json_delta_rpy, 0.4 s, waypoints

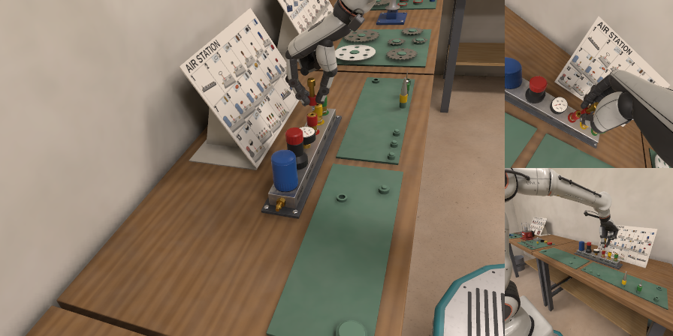R 661 -74 135, -1 0 -100, 100 1 -1, 9, tips 22 50 177, 34 81 178, 8 80 178, -14 61 79, -31 60 72. Base. Camera 396 801 598, 38 -72 -58, -92 -37 -13

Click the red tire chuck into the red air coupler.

{"arm": {"position": {"x": 1.6, "y": 3.5, "z": -7.9}, "rotation": {"roll": 0.4, "pitch": -0.4, "yaw": 0.0}, "grip": 0.00, "thumb": {"thumb_x": -0.6, "thumb_y": 13.8, "thumb_z": -4.0}, "index": {"index_x": -1.3, "index_y": -6.1, "index_z": -2.0}, "middle": {"middle_x": -0.3, "middle_y": -7.7, "middle_z": -3.7}, "ring": {"ring_x": -0.1, "ring_y": -0.2, "ring_z": -0.2}, "little": {"little_x": 0.6, "little_y": -0.1, "little_z": 0.1}}, "base": {"forward": -0.2, "left": -0.2, "turn_left": 0.0}}
